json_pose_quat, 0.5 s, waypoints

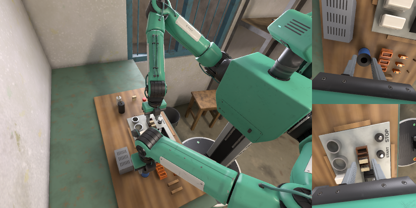R 450 -253 75, 0 0 -100, -99 14 0, 39. L 606 -42 76, 0 0 -100, -99 14 0, 37. Base. Camera 764 166 725, -43 -55 -71, -85 52 11
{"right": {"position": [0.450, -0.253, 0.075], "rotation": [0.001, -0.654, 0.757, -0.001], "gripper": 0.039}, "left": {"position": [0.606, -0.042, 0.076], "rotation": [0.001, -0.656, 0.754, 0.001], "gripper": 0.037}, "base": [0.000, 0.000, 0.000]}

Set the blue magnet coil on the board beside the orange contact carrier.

{"right": {"position": [0.451, -0.253, 0.057]}, "left": {"position": [0.605, -0.043, 0.065], "gripper": 0.031}}
